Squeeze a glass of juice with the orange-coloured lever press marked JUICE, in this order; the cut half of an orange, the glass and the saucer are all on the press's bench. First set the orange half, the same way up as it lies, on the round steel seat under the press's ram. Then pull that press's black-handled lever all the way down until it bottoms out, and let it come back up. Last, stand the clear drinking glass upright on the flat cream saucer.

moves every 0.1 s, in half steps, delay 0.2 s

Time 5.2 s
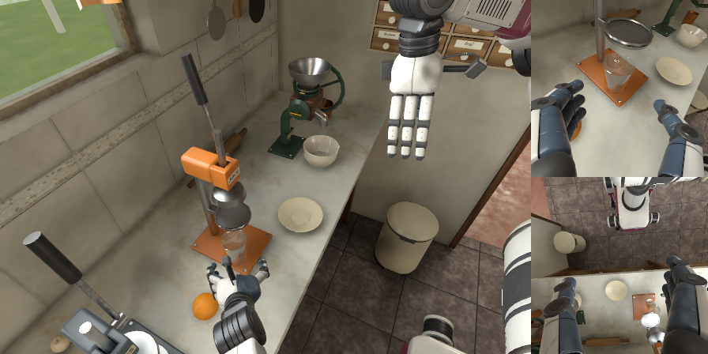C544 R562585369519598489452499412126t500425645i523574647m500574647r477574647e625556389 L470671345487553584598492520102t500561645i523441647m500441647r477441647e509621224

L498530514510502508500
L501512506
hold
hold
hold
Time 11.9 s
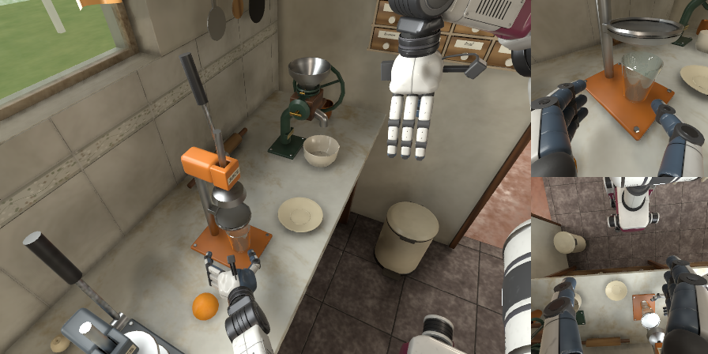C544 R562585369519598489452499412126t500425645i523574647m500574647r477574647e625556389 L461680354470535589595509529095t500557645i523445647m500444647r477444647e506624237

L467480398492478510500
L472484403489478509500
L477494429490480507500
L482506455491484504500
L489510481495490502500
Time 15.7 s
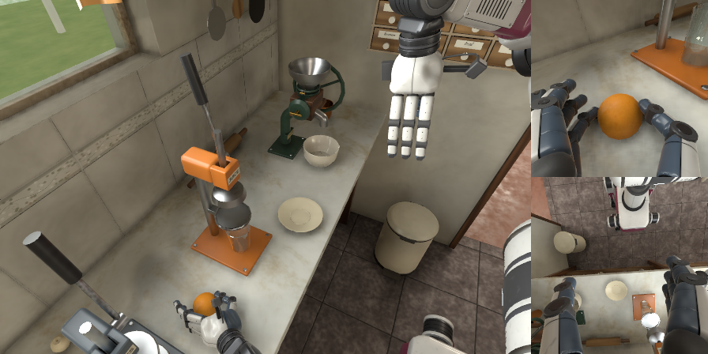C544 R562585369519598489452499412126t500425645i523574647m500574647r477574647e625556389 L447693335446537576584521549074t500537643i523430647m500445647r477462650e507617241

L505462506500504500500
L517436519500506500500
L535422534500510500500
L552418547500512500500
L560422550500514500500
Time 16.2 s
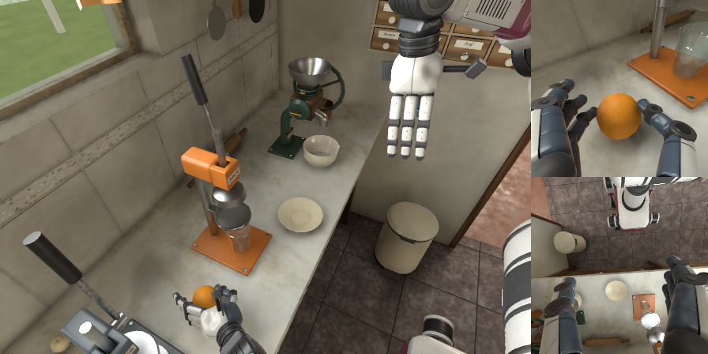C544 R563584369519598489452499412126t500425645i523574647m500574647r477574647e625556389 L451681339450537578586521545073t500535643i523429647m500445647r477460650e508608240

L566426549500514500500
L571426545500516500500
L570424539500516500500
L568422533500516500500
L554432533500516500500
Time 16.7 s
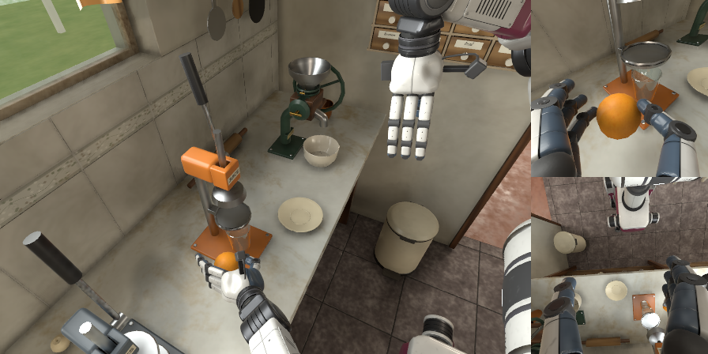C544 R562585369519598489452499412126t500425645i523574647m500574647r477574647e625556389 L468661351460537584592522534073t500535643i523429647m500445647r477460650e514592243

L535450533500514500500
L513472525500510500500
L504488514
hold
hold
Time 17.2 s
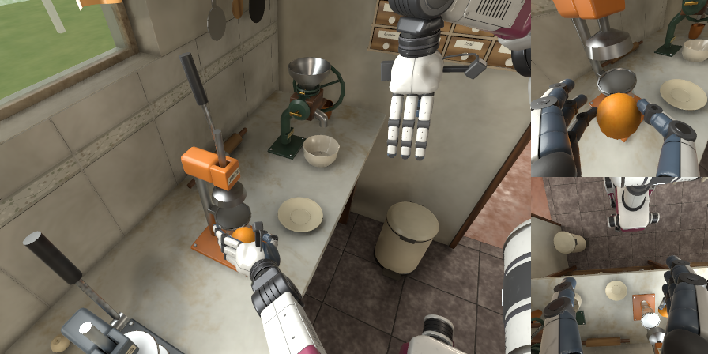C544 R562585369519598489452499412126t500425645i523574647m500574647r477574647e625556389 L476650358468537587594522525073t500535643i523429647m500445647r477460650e517586243

hold
L489502525
L479502551
L474504564
L474502564
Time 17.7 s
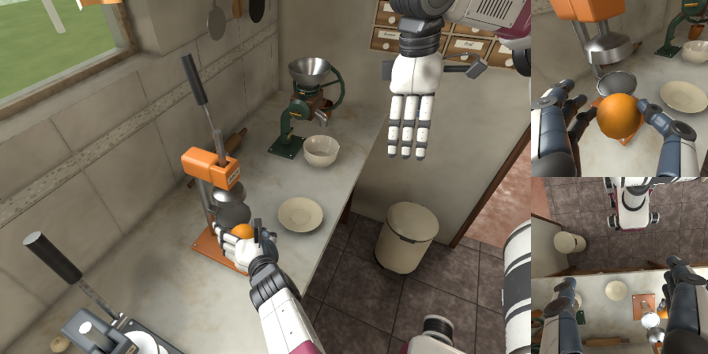C544 R562584369519598489452499412126t500425645i523574647m500574647r477574647e625556389 L474650363469537587594522525073t500535643i523429647m500444647r477460650e516589247

L475500562
L476502559
L482504548
L486506533
L491506519
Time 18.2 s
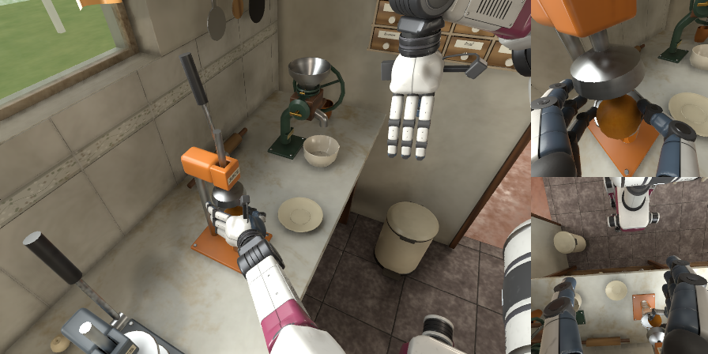C544 R562585370519598489452499412126t500425645i523574647m500574647r477574647e625556389 L468651378469538587595522524072t500535643i523429647m500444647r477460650e514596260

L493508514
L496512511
L497514508
L499510503
hold
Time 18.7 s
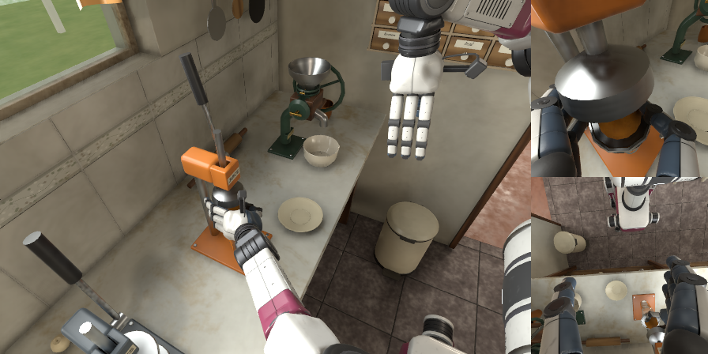C544 R562585369519598489452499412126t500425645i523574647m500574647r477574647e625556389 L467654382469537587594522525072t500535643i523429647m500444647r477460650e513601264

hold
Lt500517500i500497499r500486499
Lt500520499
Lt500520499i500497500r500486499
Lt500515499i500497500r500488498
Lt500507501i500497500r500494498
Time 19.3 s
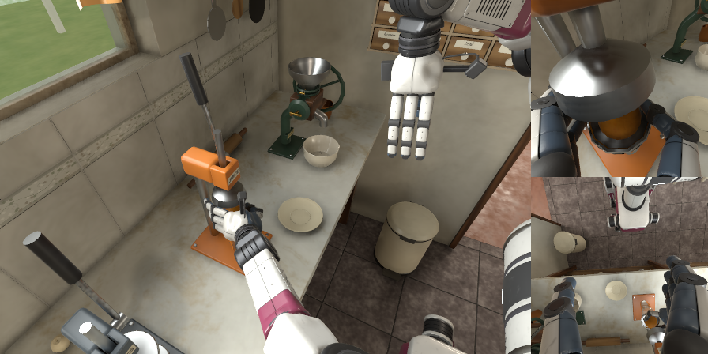C544 R562585369519598489452499412126t500425645i523574647m500574647r477574647e625556389 L466654382468537587594522525085t500547644i523427646m500444647r477450649e513601264

Lt500504501i500498499r500498498
Lt500502502
Lt500501501
Lt500500501
hold
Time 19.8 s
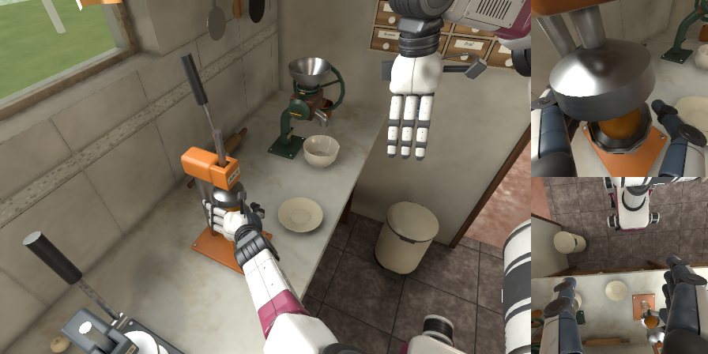C544 R562585369519598489452499412126t500425645i523574647m500574647r477574647e625556389 L466654382468537587594522525095t500558644i523423645m500444647r477444647e513601264

hold
L507494481501500497500t500510501i500508502m500486500r500487500
L514482463
L514456454505498496500t500509500
L511432457508496494500t500507499
L505412476511494491500i500501500
L498402495515492489500
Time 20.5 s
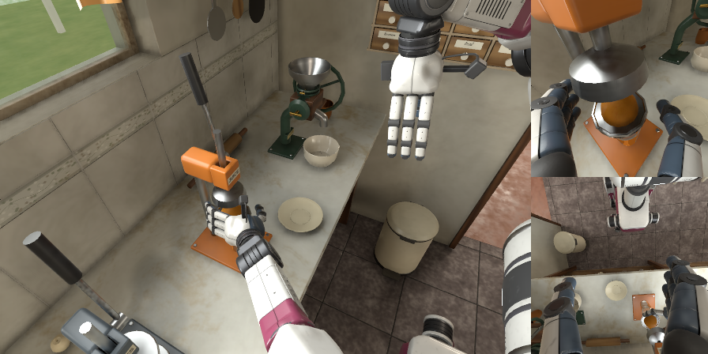C544 R563584369519598489452499412126t500425645i523574647m500574647r477574647e625556389 L469648375468536588595519527118t500567645i523430647m500431647r477431647e514593255

L493396510517492490500
L491396515518492492500
L491396519519492494500
L492396521520490495500
L490396522520490495500
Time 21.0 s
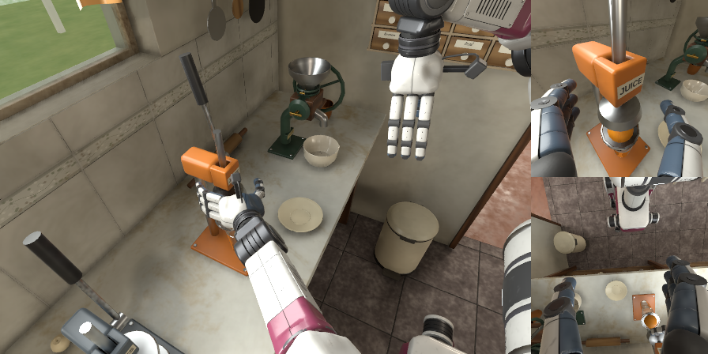C544 R562585369519598489452499412126t500425645i523574647m500574647r477574647e625556389 L468622375464526590593506535123t500571645i523431647m500430647r477431647e519583253

L491396524521490497500
L487398525521490497500e527470531
L486400528522488499500e527474536
L483402534520490500500e525482546
L476406539518490501500e521494556
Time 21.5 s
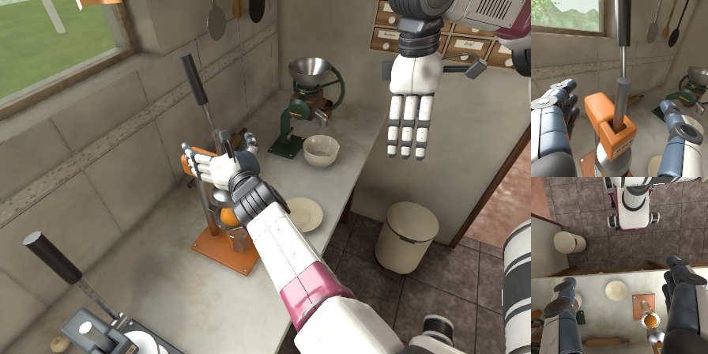C544 R562585369519598489452500412126t500425645i523574647m500574647r477574647e625556389 L465597380458512590590497543123t500571645i523431647m500430647r477431647e524577258

L472416545516492502500
L469428549512494501500
L470442546507496501500
L476456539505496502500
L479466536
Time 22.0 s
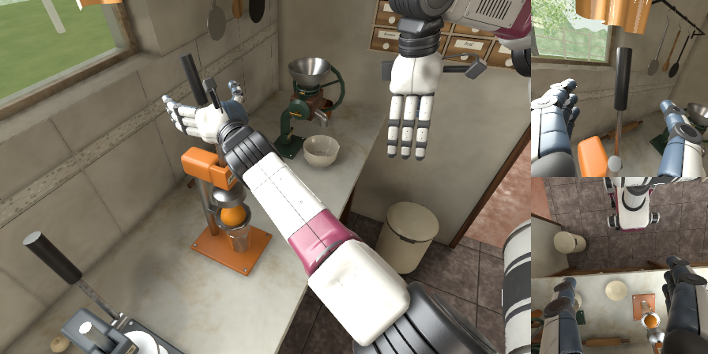C544 R562585370519598489452500412126t500425645i523574647m500574647r477574647e625556389 L458572392451499587587490548123t500571645i523431647m500430647r477431647e529579277

L477474532503498501500
L485488520
hold
L498496496
hold
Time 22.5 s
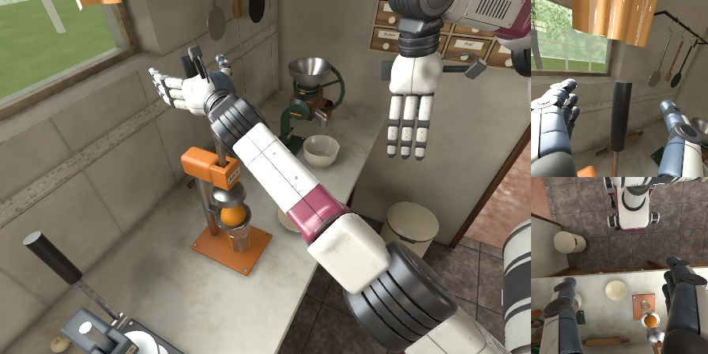C544 R562585370519598489452499412126t500425645i523574647m500574647r477574647e625556389 L453565400450497587586489549123t500571645i523431647m500430647r477431647e531589291

hold
L499502503
Lt500494501i500504500m500503500r500503500
Lt500487501i500511500m500511500r500511500
Li500511500m500511500r500511500
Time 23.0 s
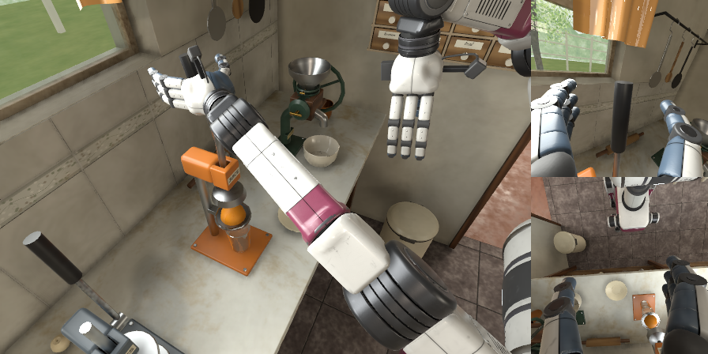C544 R562585369519598489452499412126t500425645i523574647m500574647r477574647e625556389 L453565400450497587586489550123t500571645i523431647m500430647r477431647e531589291

Lt500491500i500511500m500510500r500510500
Lt500494499i500511499m500510499r500510499
Lt500495500i500511500m500511500r500511500
Lt500495500i500511500m500511500r500511500
Lt500493500i500512500m500512500r500512500
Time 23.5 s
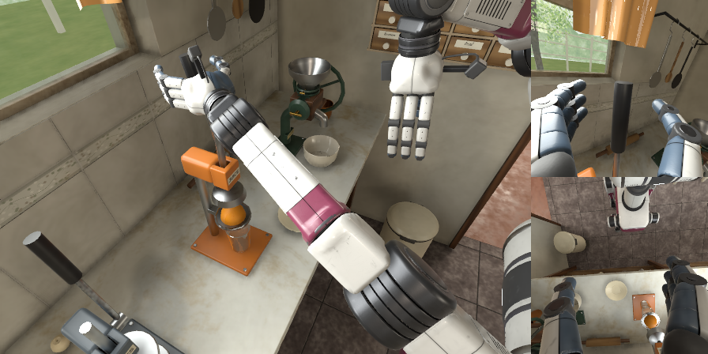C544 R562585369519598489452499412126t500425645i523574647m500574647r477574647e625556389 L453565400450497587586489550093t500558645i523448647m500446647r477447647e531589291

Lt500492500i500512500m500511500r500512500
Lt500491500i500512500m500512500r500512500
Lt500490500i500512500m500512500r500512500
Lt500490500i500512500m500512500r500512500
Lt500490500i500512500m500512500r500512500
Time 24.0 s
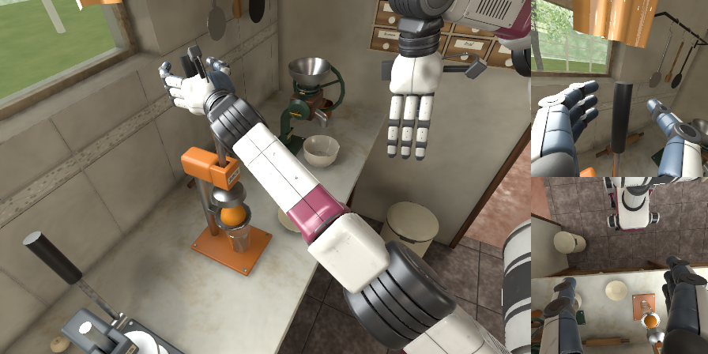C544 R562585369519598489452499412126t500425645i523574647m500574647r477574647e625556389 L453565400450497586586489550068t500549645i523465647m500463647r477464647e531589291

Lt500489500i500512500m500513500r500512500
Lt500489500i500512500m500513500r500513500
Lt500488500i500506500m500507500r500506500
Lt500487500i500505500m500506500r500506500
Lt500487500m500504500
